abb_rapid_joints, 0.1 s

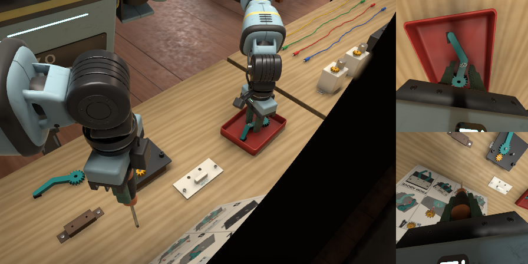R joints 131 13 -95 76 -76 91 -162, 551 -38 249, 0 0 -100, -71 71 0, 29. L joints 101 75 -96 109 -101 71 -64, 422 421 16, 0 0 -100, -99 17 0, 32. Torso joints 410. Base. Camera 838 -115 688, -53 42 -74, 60 80 2
T_ROB_R: MoveAbsJ [130.9,12.9,-95.3,76.1,-75.9,91.5,-162.3], vmax, fine, tool0;
T_ROB_R: g_MoveTo 28.8;
T_ROB_L: MoveAbsJ [100.8,75.4,-96.2,109.1,-101.2,71.3,-64.0], vmax, fine, tool0;
T_ROB_L: g_MoveTo 32.3;
Set_torso [409.6];
Set_base [0.0,0.0,0.0];

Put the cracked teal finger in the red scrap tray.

T_ROB_R: g_MoveTo 0.0;
T_ROB_L: MoveAbsJ [100.8,75.4,-96.2,109.2,-101.2,71.5,-64.0], vmax, fine, tool0;
T_ROB_L: g_MoveTo 32.2;
